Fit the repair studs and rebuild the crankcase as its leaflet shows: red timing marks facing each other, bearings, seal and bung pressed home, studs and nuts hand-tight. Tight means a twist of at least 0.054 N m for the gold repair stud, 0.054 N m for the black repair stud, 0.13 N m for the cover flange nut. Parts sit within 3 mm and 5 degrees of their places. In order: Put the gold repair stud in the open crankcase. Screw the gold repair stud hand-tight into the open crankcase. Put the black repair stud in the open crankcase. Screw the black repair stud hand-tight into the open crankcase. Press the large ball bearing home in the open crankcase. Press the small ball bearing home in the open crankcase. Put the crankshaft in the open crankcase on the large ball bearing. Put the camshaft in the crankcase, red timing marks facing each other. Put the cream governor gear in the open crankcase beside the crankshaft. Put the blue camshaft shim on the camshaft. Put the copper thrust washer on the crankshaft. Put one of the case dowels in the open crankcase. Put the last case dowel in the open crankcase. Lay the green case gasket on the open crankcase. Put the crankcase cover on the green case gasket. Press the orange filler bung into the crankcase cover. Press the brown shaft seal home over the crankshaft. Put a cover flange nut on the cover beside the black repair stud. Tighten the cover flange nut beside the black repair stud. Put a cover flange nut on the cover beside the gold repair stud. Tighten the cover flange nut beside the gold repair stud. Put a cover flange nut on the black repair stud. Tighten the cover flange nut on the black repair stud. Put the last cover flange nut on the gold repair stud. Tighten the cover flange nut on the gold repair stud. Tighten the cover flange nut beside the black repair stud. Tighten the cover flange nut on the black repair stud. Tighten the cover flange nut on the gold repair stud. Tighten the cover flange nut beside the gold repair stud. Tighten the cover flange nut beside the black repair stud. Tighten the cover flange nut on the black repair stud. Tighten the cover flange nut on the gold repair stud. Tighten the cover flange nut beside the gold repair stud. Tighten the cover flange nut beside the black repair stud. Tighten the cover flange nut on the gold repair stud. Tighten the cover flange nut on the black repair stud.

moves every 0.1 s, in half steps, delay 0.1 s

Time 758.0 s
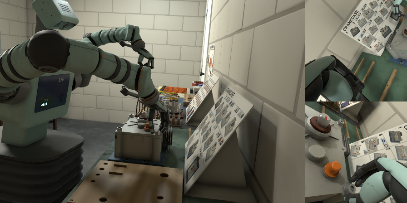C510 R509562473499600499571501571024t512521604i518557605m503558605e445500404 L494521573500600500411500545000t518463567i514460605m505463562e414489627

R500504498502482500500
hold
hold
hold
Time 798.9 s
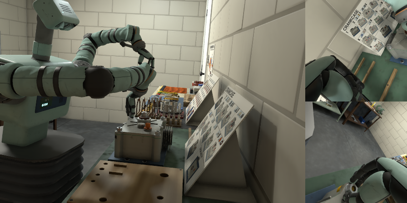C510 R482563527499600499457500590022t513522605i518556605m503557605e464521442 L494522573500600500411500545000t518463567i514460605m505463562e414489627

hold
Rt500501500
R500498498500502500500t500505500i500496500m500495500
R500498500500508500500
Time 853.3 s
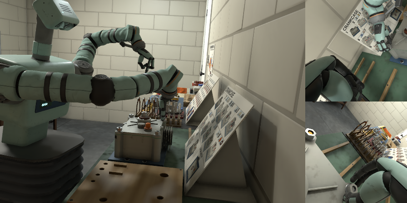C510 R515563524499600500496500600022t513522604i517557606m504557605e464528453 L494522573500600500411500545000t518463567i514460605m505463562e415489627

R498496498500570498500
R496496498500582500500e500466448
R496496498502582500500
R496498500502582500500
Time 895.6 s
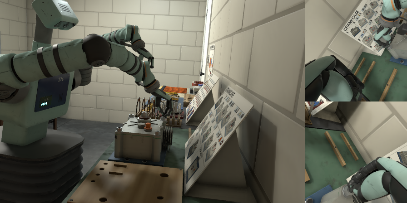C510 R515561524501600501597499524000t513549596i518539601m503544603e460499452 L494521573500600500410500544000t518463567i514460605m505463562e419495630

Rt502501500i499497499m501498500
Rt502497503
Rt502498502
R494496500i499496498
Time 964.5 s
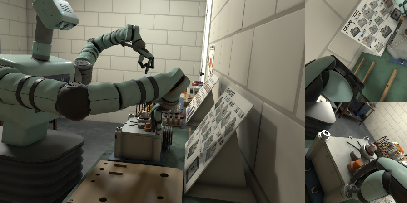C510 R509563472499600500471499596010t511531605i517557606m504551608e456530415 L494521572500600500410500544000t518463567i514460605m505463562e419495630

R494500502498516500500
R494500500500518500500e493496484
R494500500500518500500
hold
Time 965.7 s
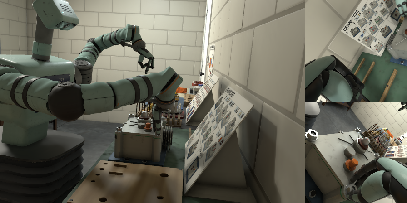C510 R509562472499600500494500600014t508528605i517557606m504552608e453529409 L494521572500600500410500544000t518463567i514460605m505463562e419495630

hold
hold
R496500502498508500500
R496500502498516500500
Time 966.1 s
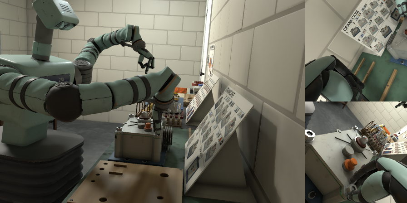C510 R509562472500600500498500600014t507529605i517557606m504552608e453529408 L494521572500600500410500544000t518463567i514460605m505463562e419495630

R496502500500518500500
R496502500500518500500
R494500502500512500500
Rt506505499
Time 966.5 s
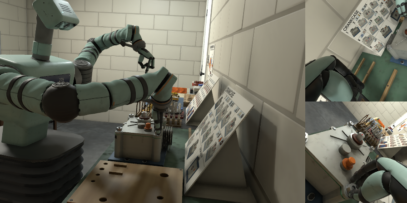C510 R509563472500600500511500599008t507532604i517557606m504549607e451529406 L494521572500600500410500544000t518463567i514460605m505463562e419495630

Rt509509498
Rt511513496
R494500498t507513496m500489495
Rt502505499m500497499
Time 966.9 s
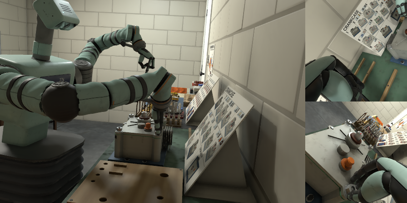C510 R509563473500600500513500599011t507529605i517557606m504548606e451529405 L495521573500600500410500544000t518463567i514460605m505463562e419495630

Rt499501500i500501500m500501500
Rt500500499i500502500m501502500
Rt500498500i500503500m501504500
Rt501497500i500504500m501504500
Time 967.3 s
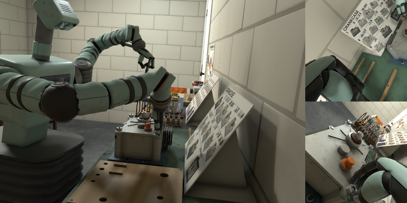C510 R509563472500600500513500599014t506528604i517559606m504550606e451529405 L494521572500600500410500544000t518463567i514460605m505463562e419495630

Rt503492500i500506500m500509500
Rt505491500m500512500
Rt507492499i500502499
Rt504498500i500498500m500504500
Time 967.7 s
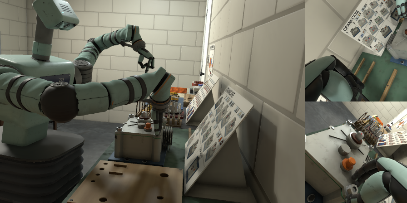C510 R509563472500600500513500599029t509520605i517564606m504559606e451529405 L494521572500600500410500544000t518463567i514460605m505463562e419495630

Rt502501500i500496500m500499500
Ri500495500m500497499
hold
hold
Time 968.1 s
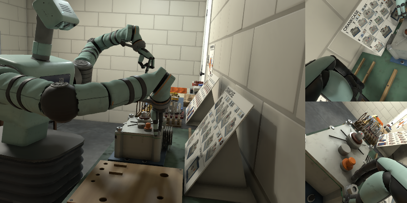C510 R509563472499600500513500599027t512520605i517560605m504559605e451529405 L494521572500600500410500544000t518463567i514460605m505463562e419495630

R498496496500474500500t500502500i500498500m500498500
R498496496500448500500t501506499i500496499m500499500
R500498498500440500500t500501500i500499500
R500498498500444500500
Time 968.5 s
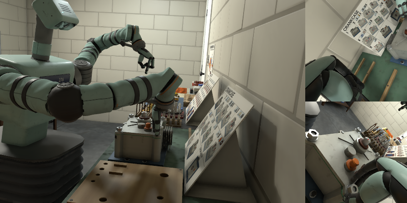C510 R509563472499600500487500599022t513523604i517557605m504558605e453529409 L494521572500600500410500544000t518463567i514460605m505463562e419495630

R498496498500466500500
R496496498t500499500
hold
hold
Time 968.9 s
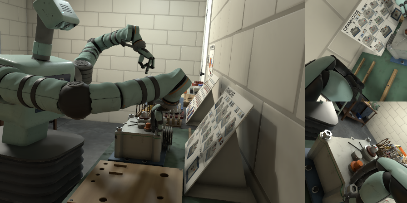C510 R509563472499600500467499594023t513522604i517557605m504557605e457529416 L494521573500600500410500544000t518463567i514460605m505463562e419495630

Rt501506500m500494500
Rt502514499m500487498
Rm500486498
Rt501512499m500486496
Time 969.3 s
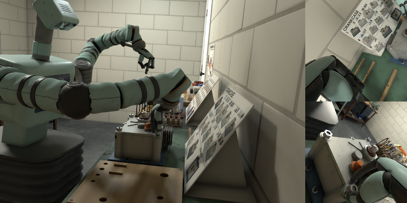C510 R509563472499600500467500594016t513527605i517557605m504553605e457529416 L494521572500600500410500544000t518463567i514460605m505463562e419495630

Rt502519496m500485495
Rt502527492m501485494
Rt503532488m501485494
Rt502534485
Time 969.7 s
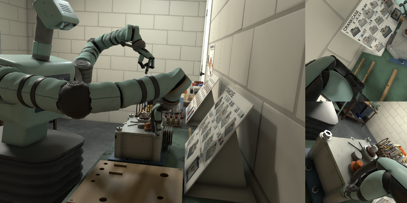C510 R509563472499600500467500594014t514529606i517557605m503552607e457529416 L494521572500600500410500544000t518463567i514460605m505463562e419495630

Rt501532486
Rt500529486
hold
R494500502498500500500
hold
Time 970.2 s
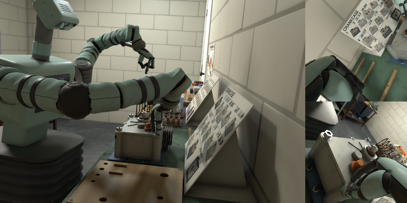C510 R509563471499600500467499594012t512531606i517557605m501554608e457529416 L494521572500600500410500544000t518463567i514460605m505463562e419495630

R496500504498502500500
R498500504500506500500
R498500504500506500500
R498500504498506500500
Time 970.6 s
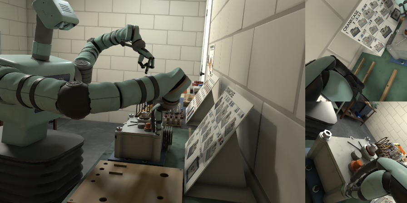C510 R509563471499600500469500595012t512531606i517557605m501554608e457529415 L494521572500600500410500544000t518463567i514460605m505463562e419495630

hold
R498500506500502500500
hold
hold
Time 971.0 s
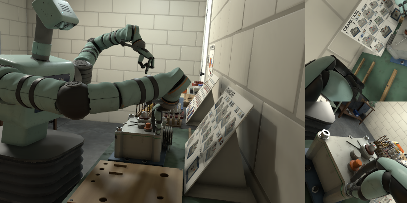C510 R509563471499600500472500596008t511534605i517557605m502552607e456529415 L494521572500600500410500544000t518463567i514460605m505463562e419495630

R496498506498504500500t499504497
R494498506498506500500t499505496
R494498504500506500500t499507494
R496498502500506500500t500513492
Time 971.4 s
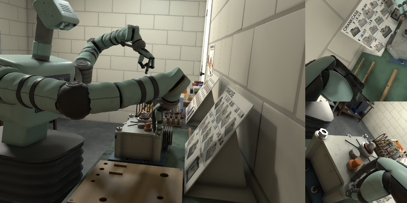C510 R510563472499600499474500597010t512530604i517558605m502548606e456529415 L494521572500600500410500544000t518463567i514460605m505463562e419495630

Rt502520491
Rt502522491
hold
hold
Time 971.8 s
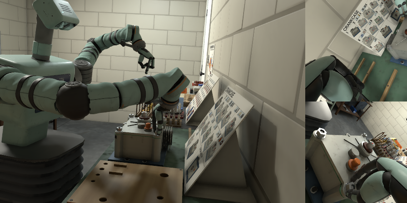C510 R510563472499600499476500597010t512530603i517558605m502548606e456529414 L494521572500600500410500544000t518463567i514460605m505463562e419495630

R496498502500504500500
R498498502500506500500
R498498502500506500500
R498498504500506498500
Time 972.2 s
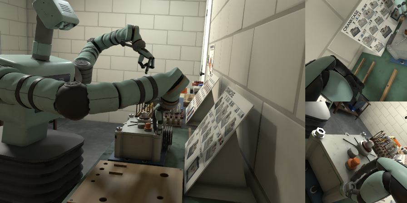C510 R510563472499600500479500598010t512530603i517558605m502548606e456529414 L494521572500600500410500544000t518463567i514460605m505463562e419495630

hold
R496498504500502500500
hold
hold
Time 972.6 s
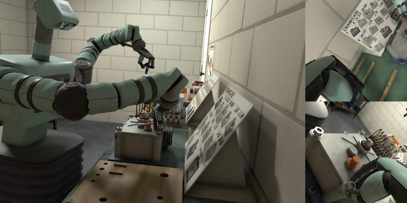C510 R510563472500600500482500598009t512531603i517558605m502547605e456529413 L494521572500600500410500544000t518463567i514460605m505463562e419495630

R496498504500504500500
R498498504500508500500
R498496504500510500500
R496496506502508500500
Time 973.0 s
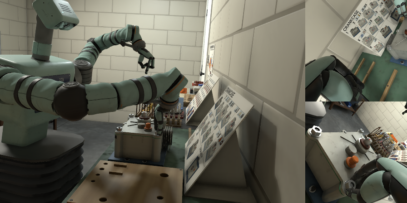C510 R511563471500600499486501599005t512532603i517558605m503542603e455529413 L494521572500600500410500544000t518463567i514460605m505463562e419495630

R495496508502506500500i500499500m500498500
R495496508500502500500i500498500m500501501
Rm499504502
Rt502517492
Rt501513495
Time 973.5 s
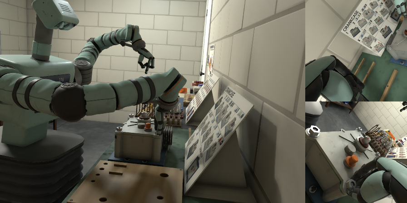C510 R511563471500600500489500599002t512534603i518559606m503538601e455529412 L494521572500600500410500544000t518463567i514460605m505463562e419495630

R491492509t500504499i500499500m500500501
R487490509t500499500i500501500m500499500
R488490507t500499500i500502500m500501500
Rt501500499i500503500m500503500
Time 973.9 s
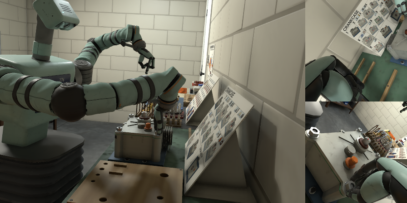C510 R510562472500600500489500599006t511529604i518559606m503537601e454529411 L495521572500600500410500544000t518463567i514460605m505463562e419495630

Rt501500499i500503500m499505501
Rt501496500i500506500m499511502
Rt501492500i500504499m498519503
Rt501491501i500501500m500523505
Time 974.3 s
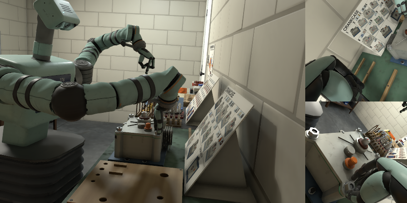C510 R510562471500600499489501599012t512527603i518564606m503540600e454529411 L495521572500600500410500544000t518463567i514460605m505463562e418495630

Rt501495501i500497500m501524505
Rt501496501i500498500m502524504
R500494496i500497500m501506501
R507490489i500497500m500497501
